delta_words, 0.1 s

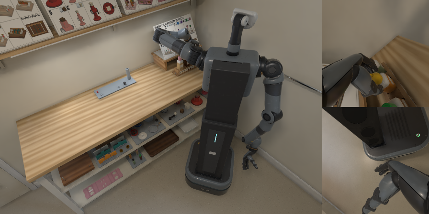R 588 1430 716, 11 46 -88, -42 82 38, 96, tips 17 -13 122, 29 106 123, 6 107 125, -18 107 121. L 233 885 1580, 0 100 0, -84 0 -54, 42, tips 17 -18 124, 26 -76 125, 6 -76 125, -13 -40 67. Base. Camera 1896, -5 70 71, 100 8 0

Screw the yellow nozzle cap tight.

Rt500500500 L right 0 close 10t500493500i499507500m500507500r500500500 B500500500
